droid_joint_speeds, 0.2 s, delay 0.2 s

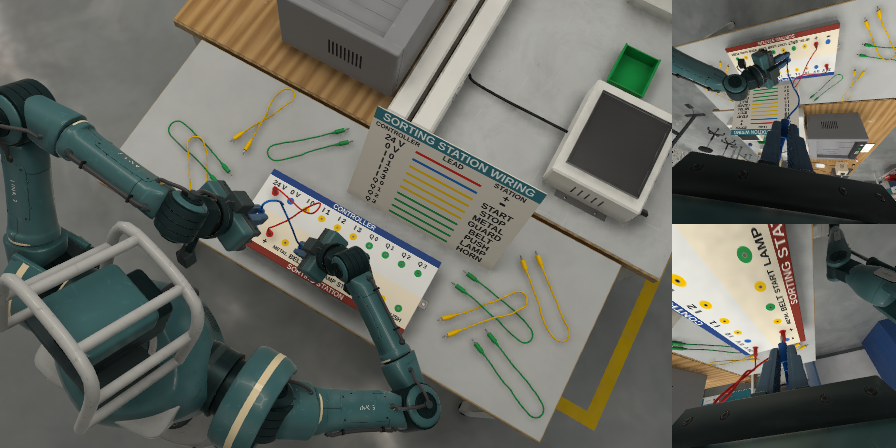R joints 37 53 -53 121 80 -64 -32, 373 -100 163, 5 62 -79, -100 9 0, 11. L joints 139 15 -87 111 111 -78 75, 323 -57 500, 45 -21 -86, 43 90 0, 10. Torso joints 476. Base. Camera 111 -325 1511, 25 13 -96, 49 -87 1

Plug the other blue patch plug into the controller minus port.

[0.06, -0.12, 0.02, -0.48, 0.22, -0.02, -0.51, 1.00, -0.12, 0.04, -0.23, 0.34, -0.29, 0.30, 0.19, 1.00, -0.004, 0.000, 0.000, 0.00]
